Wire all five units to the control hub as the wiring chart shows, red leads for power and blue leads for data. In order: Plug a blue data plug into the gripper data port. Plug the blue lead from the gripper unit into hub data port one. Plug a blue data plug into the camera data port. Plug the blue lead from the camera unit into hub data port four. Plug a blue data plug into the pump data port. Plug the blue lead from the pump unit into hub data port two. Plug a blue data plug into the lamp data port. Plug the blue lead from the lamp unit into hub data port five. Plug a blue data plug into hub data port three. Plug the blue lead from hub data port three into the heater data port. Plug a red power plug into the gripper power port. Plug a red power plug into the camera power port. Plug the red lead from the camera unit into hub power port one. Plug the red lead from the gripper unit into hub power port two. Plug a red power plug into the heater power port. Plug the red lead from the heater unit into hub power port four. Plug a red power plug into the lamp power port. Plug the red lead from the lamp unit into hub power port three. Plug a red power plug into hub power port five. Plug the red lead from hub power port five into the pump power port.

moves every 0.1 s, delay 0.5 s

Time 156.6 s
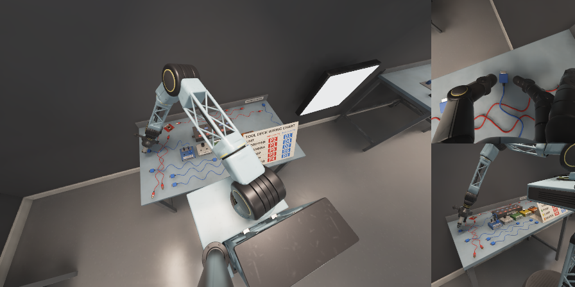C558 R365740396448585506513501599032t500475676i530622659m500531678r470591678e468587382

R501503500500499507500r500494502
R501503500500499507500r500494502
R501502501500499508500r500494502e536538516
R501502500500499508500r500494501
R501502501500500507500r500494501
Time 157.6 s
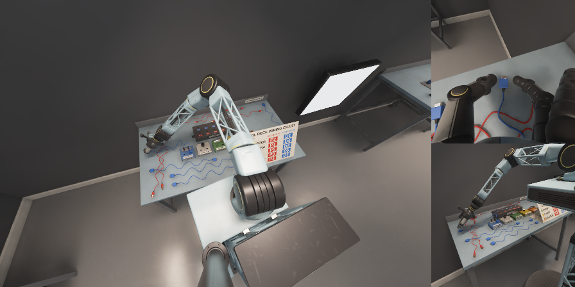C558 R365741396429570504508503600032t500475676i530622659m500531678r470575684e500615402

R500500499r500494501
Rr500494501
Rr500494501
Rr500494501
Rr500494500
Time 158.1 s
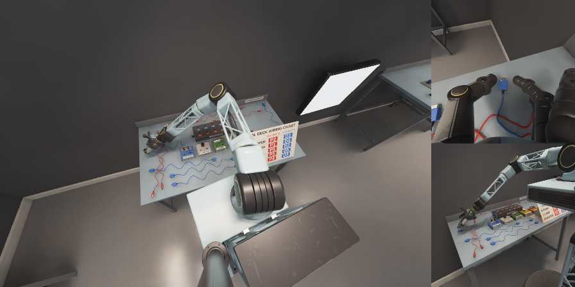C558 R365741396423564504507503600032t500475676i530622659m500531678r470566685e510628404

Rr500494500
Rr500494500
Rr500494500
Rr500494500
Rr500482499
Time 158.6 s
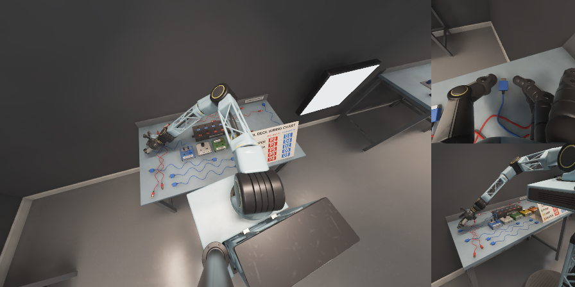C558 R365741396422563504507503600032t500475676i530622659m500531678r470558686e511629405

Rr500482499
Rr500482498
Rr500482497
Rr500482496
Rr500483495
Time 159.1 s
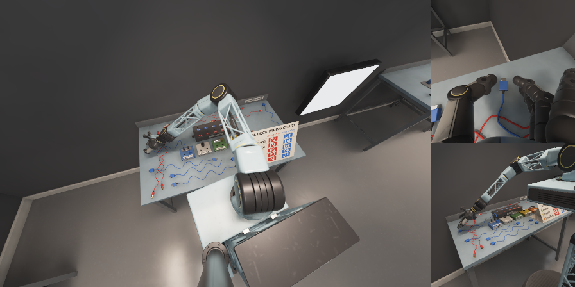C558 R365741396422563504507503600032t500475676i530622659m500531678r470550686e511629405

Rr500483494
Rr500483494
Rr500484493
Rr500484492
Rr500485491
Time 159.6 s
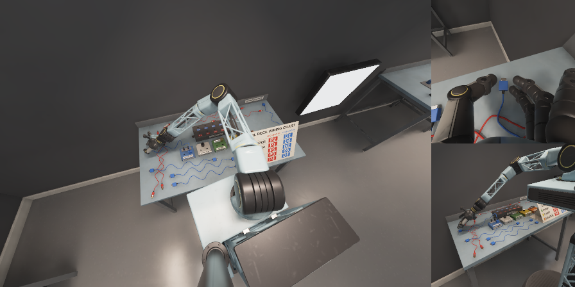C558 R365741396422563504507503600032t500475676i530622659m500531678r470522683e511629405

Rr500487491
Rr500490492
Rr500493493
Rr500495494
Rr500496495
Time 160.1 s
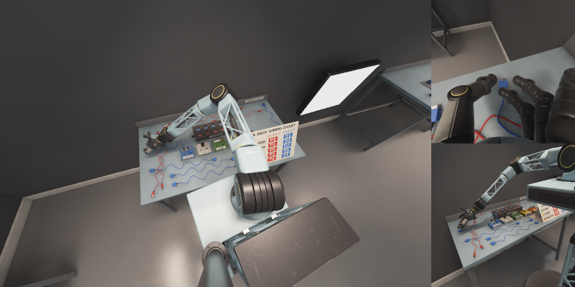C558 R365741396422563504507503600033t500475676i530622659m500531678r470497674e511629405

Rr500497495
Rr500497495
Rr500498495
Rr500498495
Rr500498495
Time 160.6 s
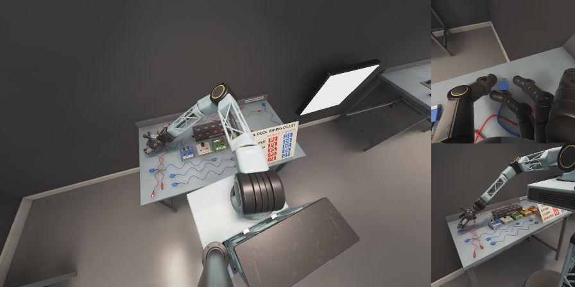C558 R365741396422563504507503600033t500475676i530622659m500531678r470482662e511629405

Rr500498495
Rr500498495
Rr500498495
Rr500499495
Rr500499495
Rr500499495
Rr500499495
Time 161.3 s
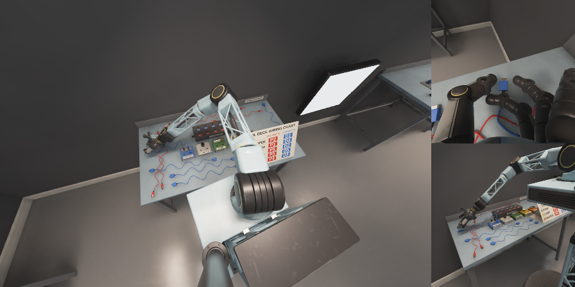C558 R365741396422563504507503600033t500475676i530622659m500531678r470476649e511629405

Rr500499495
Rr500499495
Rr500499495
Rr500500495
Rr500500495
Rr500500495
Rr500500495
Rr500500495
Rr500500495
Rr500500495
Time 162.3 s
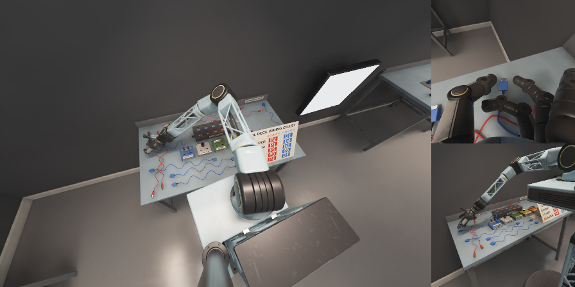C558 R365741396422563504507503600033t500475676i530622659m500531678r470473633e511629405

Rr500501495
Rr500501495
Rr500501495
R500504500
R500509499499501500500
R500514499499502500500r500500499
R500516500500503501500e505524499
R501517500500503501500
R501516500499503500500
R500513500
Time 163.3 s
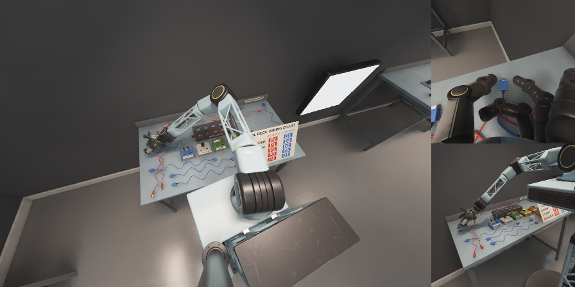C558 R365742396422563504507503600033t500475676i530622659m500531678r470475620e511629405

R500511499500502500500
R500506500
hold
R500500500
Re502503499
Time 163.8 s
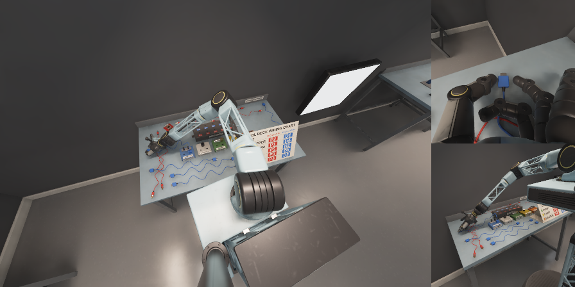C558 R365750396422563506512505599033t500475676i530622659m500531678r470475619e512639404

hold
hold
hold
hold
hold
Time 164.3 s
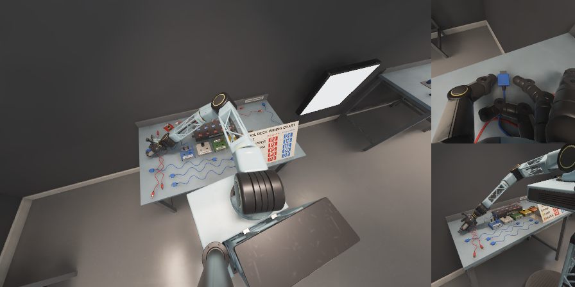C558 R365753396422563508514505599033t500475676i530622659m500531678r470475619e512642403

R501500500
R500501500
R500502500
hold
R500500500m500499500
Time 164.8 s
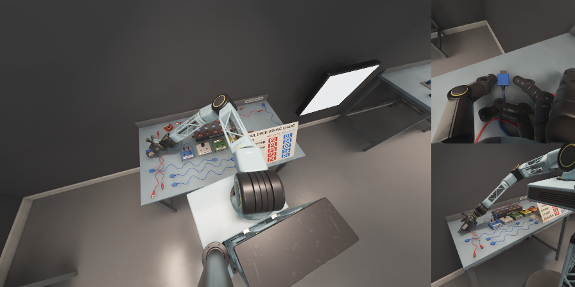C558 R365754396422563508514505599033t500475676i530622659m500531678r470475619e513644403

hold
Rm500499499
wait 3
Rm500501501
hold
R500501500
hold
hold
Rm500490500
Rm500488499
Rm500489499
hold
hold
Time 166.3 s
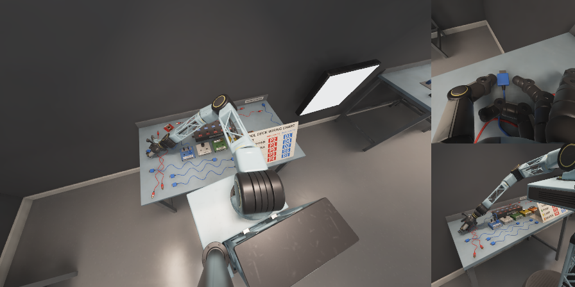C558 R365754396422563508514505599032t500475676i530622659m500530678r470475619e512645403

hold
Rt500501499
Rt500502499
hold
Rt500503499
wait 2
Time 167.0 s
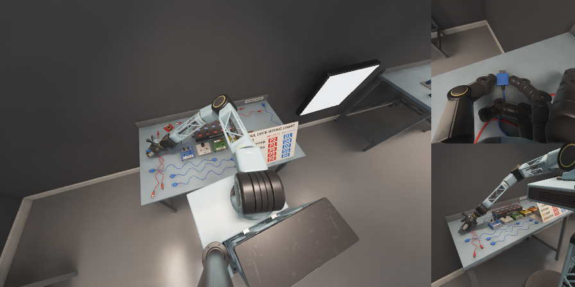C558 R365755396422563508514505599023t500475676i530623659m500521678r470475619e512645403

Rt500503500
hold
Rt500503500m500496499
hold
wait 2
Rt500502499
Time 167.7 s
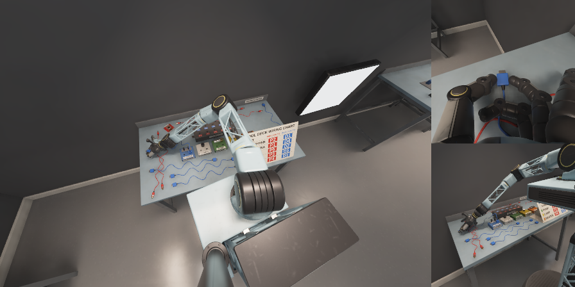C558 R365755396422563508514505599023t500475676i530623659m500521678r470475619e513645403

Rt500501499
hold
Rt500501498
Rt500501499
R500499500
Rt500501500
hold
Rt500502501m500495499
Rt500503501m500494499
Rt500504501m500493499
Rt500507501m500495500
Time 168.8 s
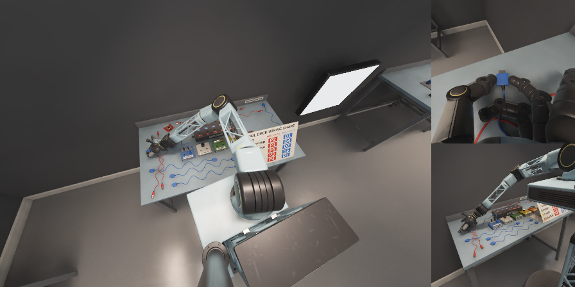C558 R365755396422563508514505599023t500475675i530623659m500521678r470475619e512645403

Rt500517494m500491497
Rt500517493m500490496
Rt500515493
Rt500511495m500486495
Rt500509496m500484495
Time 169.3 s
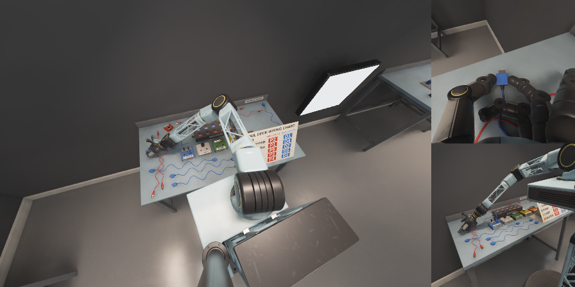C558 R365754396423563508514505599022t500474677i530623659m500520678r470475619e512644403

R500500500m500483494
hold
hold
hold
R501491500501499497500
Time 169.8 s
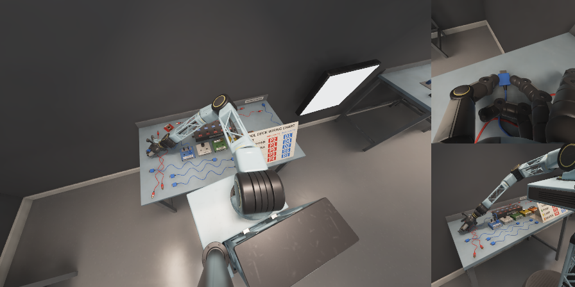C558 R365754396422563508514505599020t500480675i530623659m500524679r470475619e512644403

R502483501502498494500
R502480502502498492500
R503482502502497490500e466439494
R504483502502497489500
R505487504501497488500
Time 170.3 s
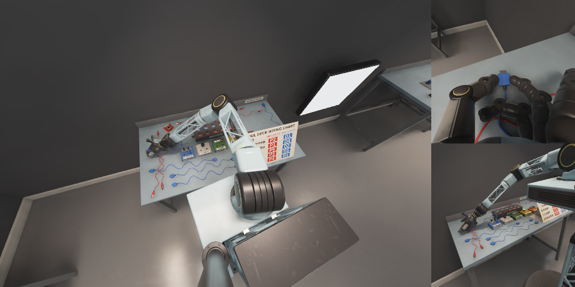C558 R365754396423563508514505599020t500480675i530623659m500523679r470475619e513644403

R507494504501496487500
R506494506501496487500
R506493506501497488500
R506492507501497488500
R506494506501497488500
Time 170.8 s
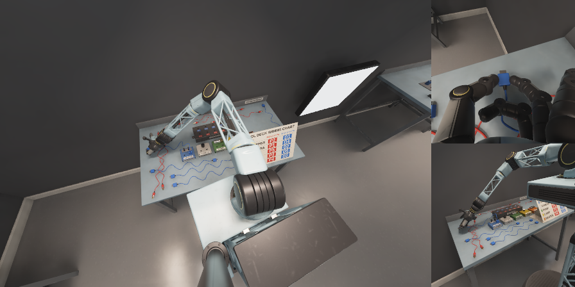C558 R367749396430571507510500600020t500480675i530623659m500523679r470475619e499619402

R505493505501497488500
R506493505501497488500e450477447
R507492506501496487500
R508493507501496485500e456490449
R507490507502496484500
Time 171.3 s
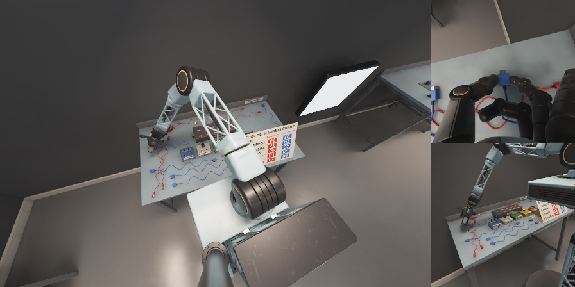C558 R371745399447585504503497600020t500480675i530623659m500523679r470475619e473592387

R509493507502495483500
R509493508502495482500
R510493508502495482500
R509493508502495482500
R510493508501495482500
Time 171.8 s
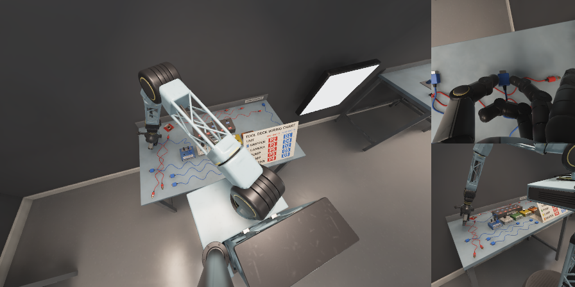C558 R374739402466594502495497600020t500480675i530623659m500523679r470475619e450578363

R510494508501495482500
R511494508502494483500
R513494507503492485500
R518495508504489489500
R521496509505486492500
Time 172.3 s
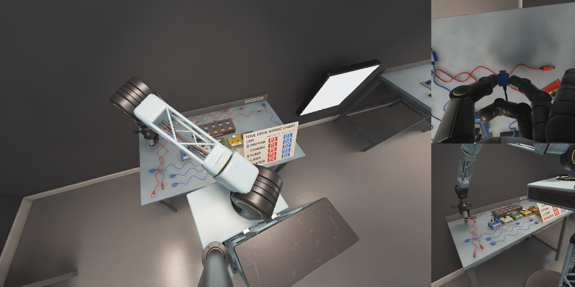C558 R380735407495600502486497599020t500480675i530623659m500523679r470475619e434582344

R523496510505484493500
R523496508505484494500
R523496508505484494500
R523496509504484495500
R522496509504484495500
